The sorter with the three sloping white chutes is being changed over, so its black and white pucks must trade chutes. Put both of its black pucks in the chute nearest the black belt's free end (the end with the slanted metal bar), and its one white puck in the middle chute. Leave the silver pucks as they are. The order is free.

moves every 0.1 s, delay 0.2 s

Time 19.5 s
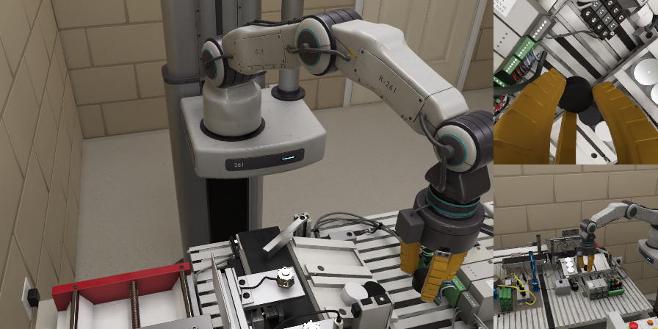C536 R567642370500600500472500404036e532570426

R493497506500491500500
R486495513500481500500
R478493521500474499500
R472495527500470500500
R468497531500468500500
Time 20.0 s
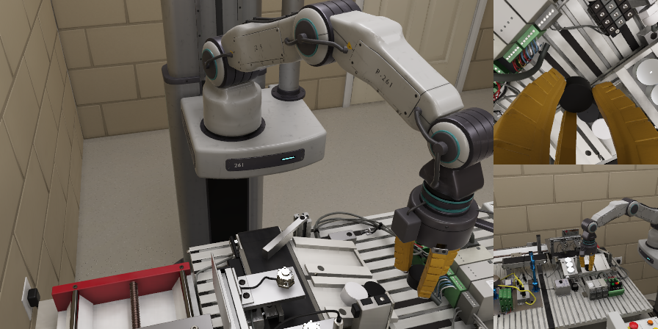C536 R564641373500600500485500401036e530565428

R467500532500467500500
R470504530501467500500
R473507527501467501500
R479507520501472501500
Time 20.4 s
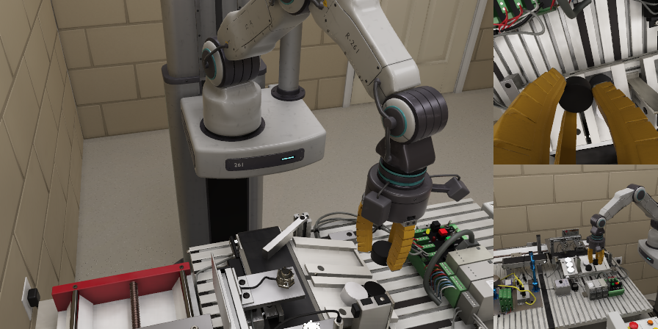C536 R552640385500600499531499405036e522548437

R486506513500478500500
R493509506500487500500
R497514502
R499515500
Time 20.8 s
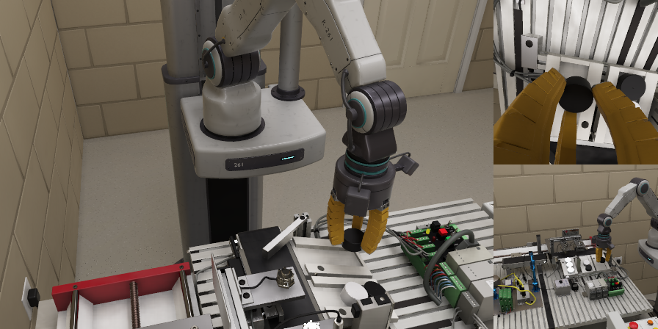C536 R543643394500600499568499427036e518542441

R499513500
R499510500
R499508500
R499505500
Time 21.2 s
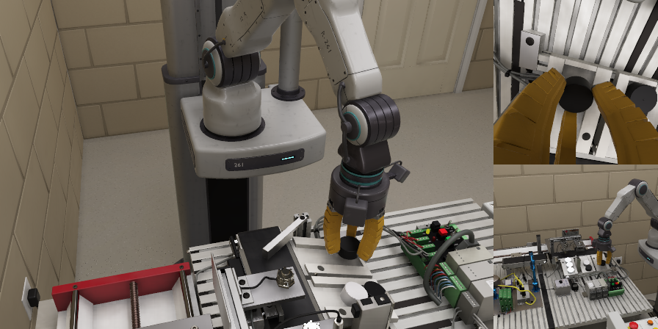C536 R543649395500600500569500428036e519545439

R499503500500500500515
R499501500500500500513
hold
hold
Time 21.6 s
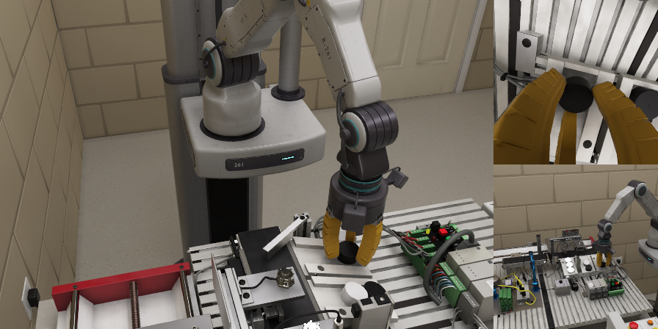C536 R543651395500600500569500428036e519546438

hold
hold
hold
hold
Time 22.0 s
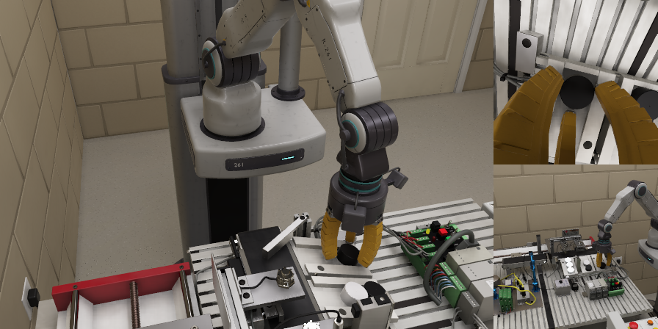C536 R543651395500600500569500428047e519546438

R500492500
R500484501
R501479504
R501479506500501500500
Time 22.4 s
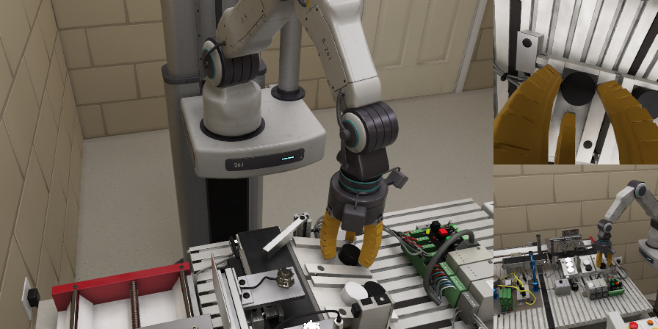C536 R543649395500600500569500428048e519544440

R501484503500509500500
R501491499500519500506
R503495494500527499500
R507496491499532499500
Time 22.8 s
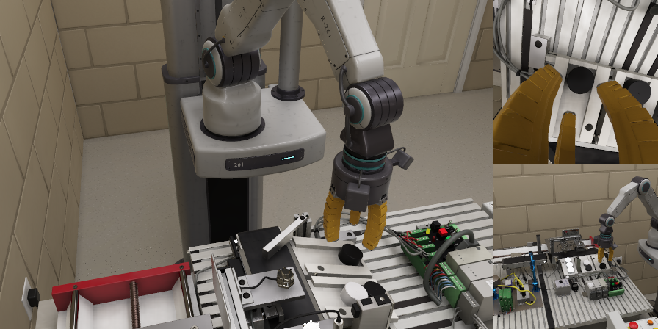C536 R544642396500600499566499425048e518541443

R510497487499534499500
R513499484499535499500
R517501479499535498500
R519502476499534498500
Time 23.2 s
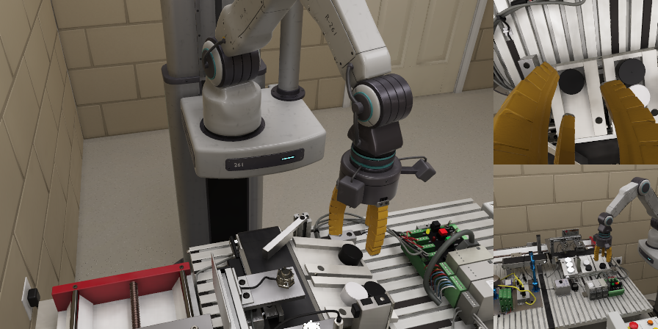C536 R547640393501600498527498404055e519542442

R519503477499528498500
R516503480500522499500
R507506481500512499500
R498508481
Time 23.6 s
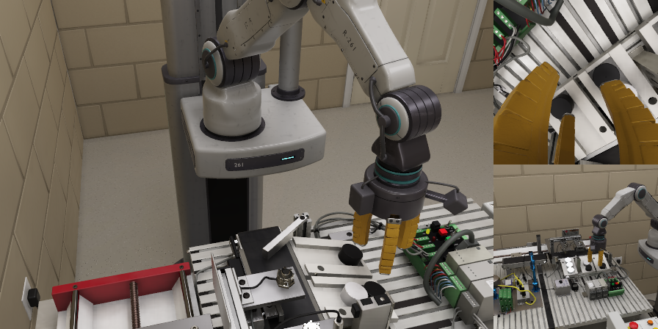C536 R554641383502600497479497402055e523550436

R494507485
R495504491
R497502496
hold
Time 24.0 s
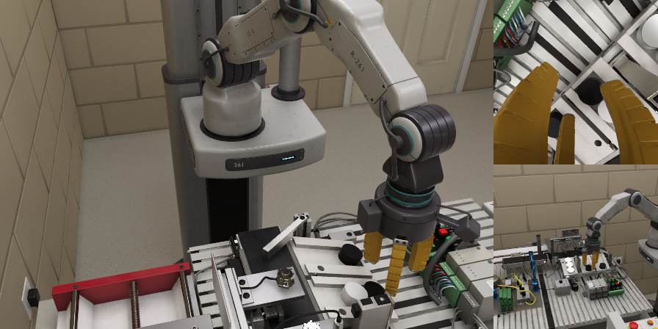C536 R556644376502600497469498405055e525556431

hold
hold
R497506500
R496513499
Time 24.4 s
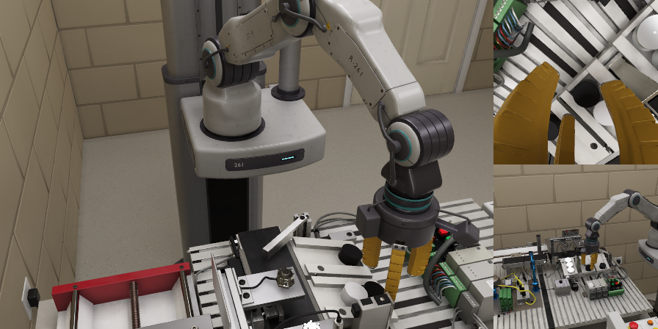C536 R555645375502600496469497405055e525557430

R496516499500501500500
R497515499
R497512500
R498508500
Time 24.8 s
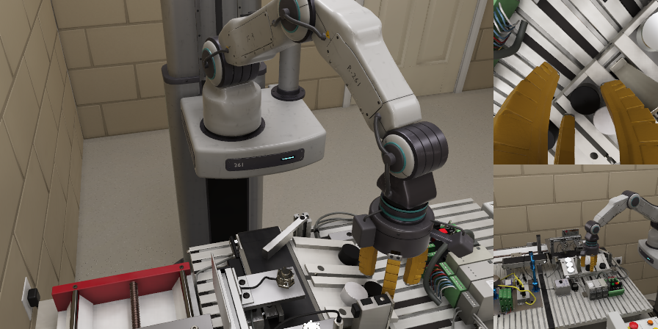C536 R554650374502600496468497405055e525559429

R499503500
R499502500500500500482
hold
hold
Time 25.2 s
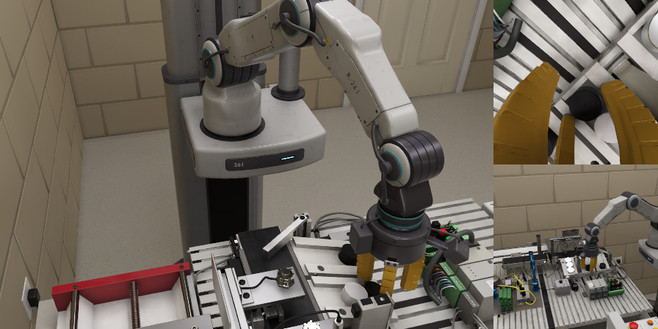C536 R554652374502600496468497405055e525560428

hold
hold
hold
hold
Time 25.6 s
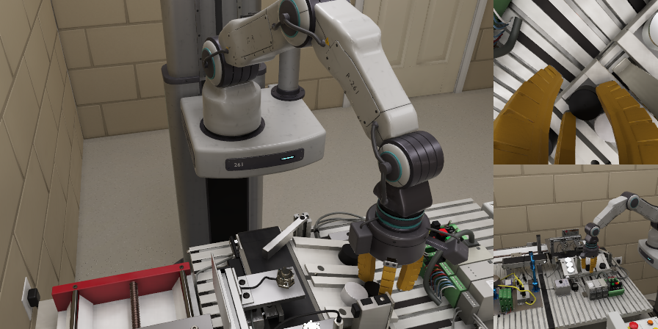C536 R553652374502600497468498405044e525560428

hold
R502496501500499500493
R504490501500499500504
R505484502
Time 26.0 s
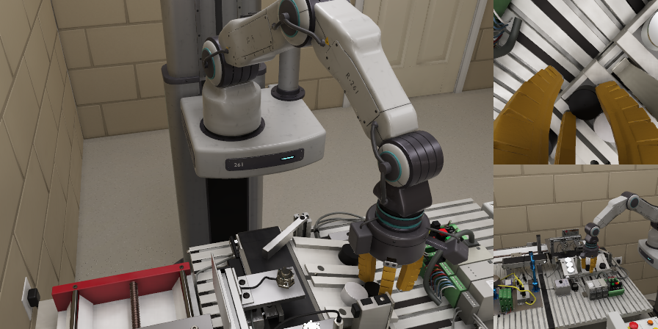C536 R554652374502600497468497405043e525560428

R504482503500500500504
R501485506
R499490508
R498495506
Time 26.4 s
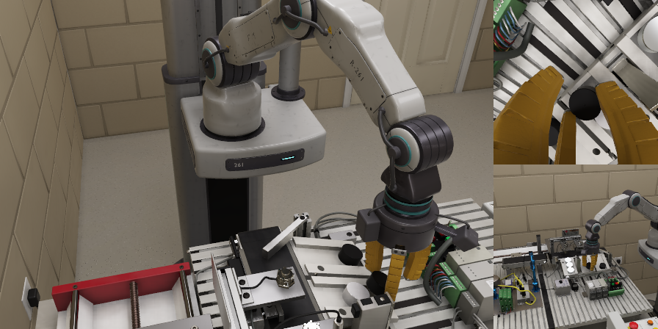C536 R556646375502600496469497405043e525558430

hold
hold
hold
hold
hold
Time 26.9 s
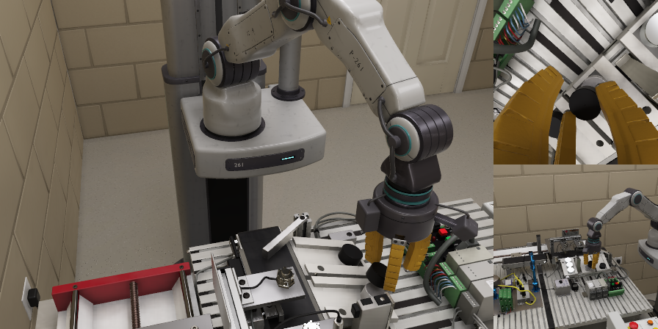C536 R556644377502600497469497405043e525555432

R490497510
R480494520
R471491527
R468492529
R472496526
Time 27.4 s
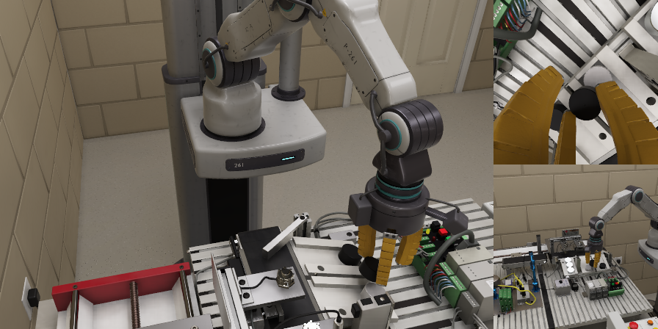C536 R552643381502600496469497405043e522551435

R479502520500500500500
R487509511
R493514505
R497515501
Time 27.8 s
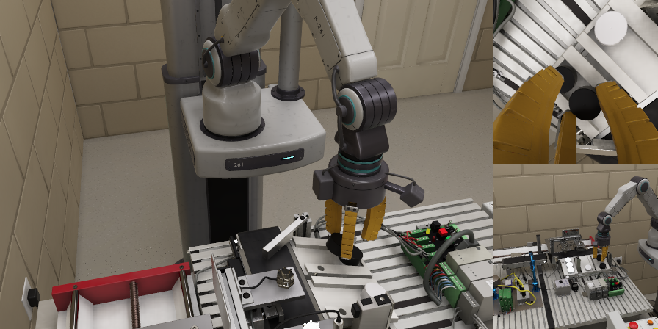C536 R540642393502600496469497405043e515541442

R499512500
R500508500
R500505500500500500514
R500502500500500500512
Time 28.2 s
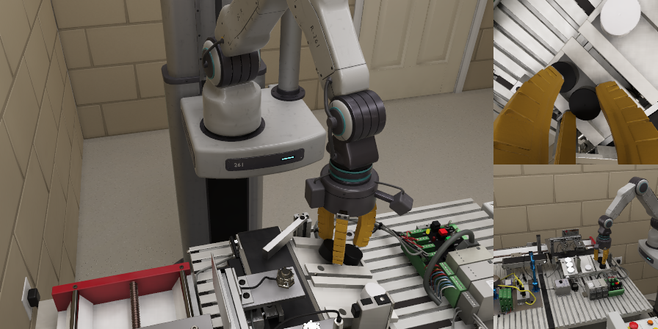C536 R539648393502600496469497405043e516542440

R499501500
hold
R499500500
hold
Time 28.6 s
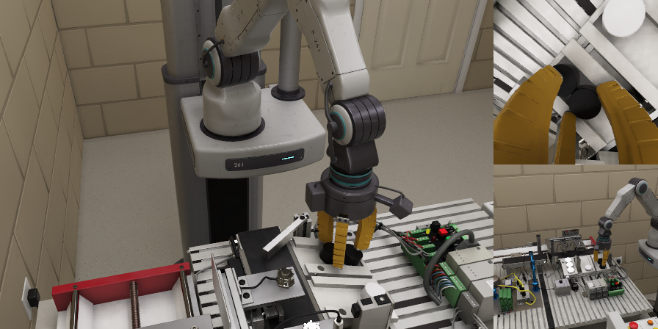C536 R540649393502600496469497405049e517543440

hold
hold
R499492500
R499483500500500500540
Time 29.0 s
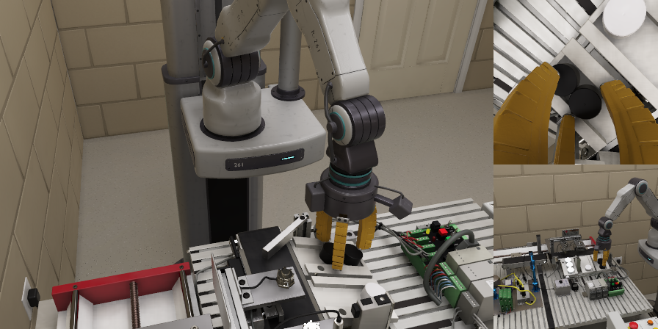C536 R539649394502600496469497405055e517543440

R502474501500500500540
R506467501500500500540
R511461502500500500540
R515459503500500500534
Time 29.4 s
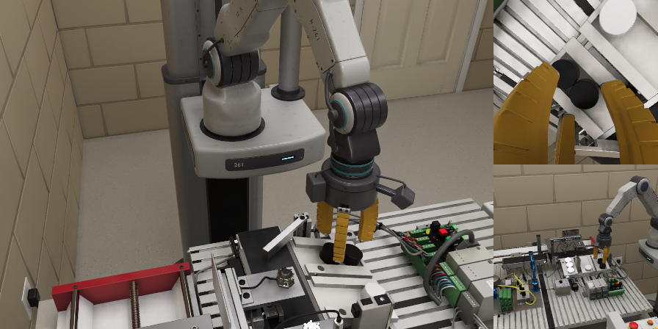C536 R540643394502600496469497405058e515540443

R517464504
R516471504
R513480503501500500500
R509488502
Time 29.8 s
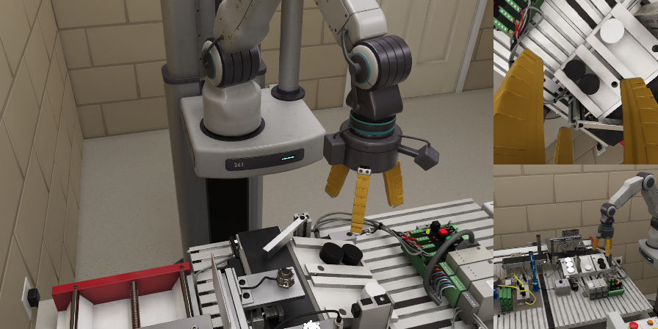C536 R547625395502600496469497405095e515535450

R504495501
hold
hold
hold
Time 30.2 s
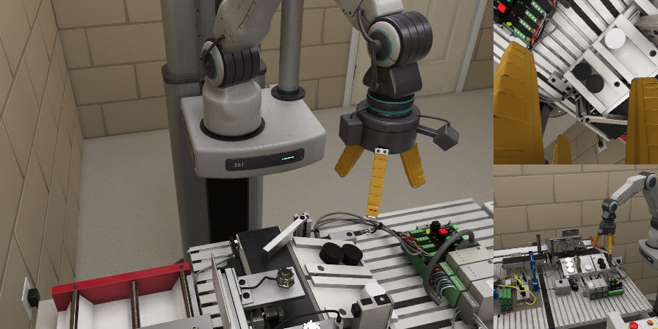C536 R550620396502600496469497405100e516535451

hold
hold
hold
R499501500
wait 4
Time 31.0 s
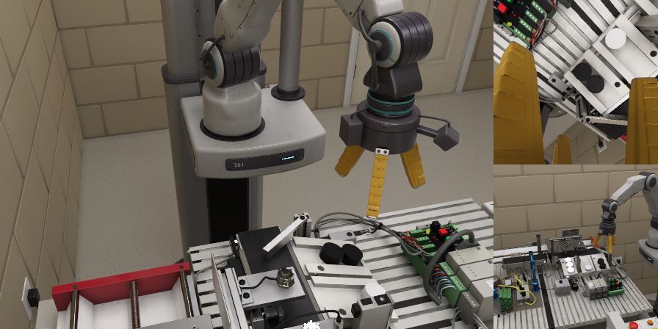C536 R550621396502600496469497405100e516535451

hold
hold
hold
hold
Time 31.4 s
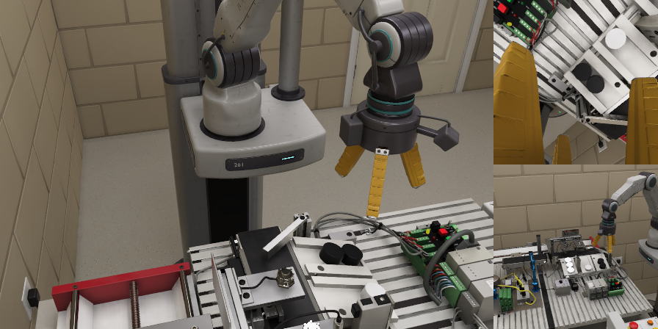C536 R550621396502600496469497405100e516535451

hold
hold
hold
hold
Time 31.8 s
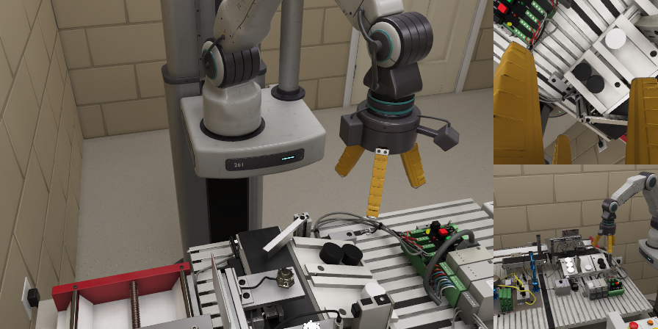C536 R550621396502600496469497405100e516535451

done
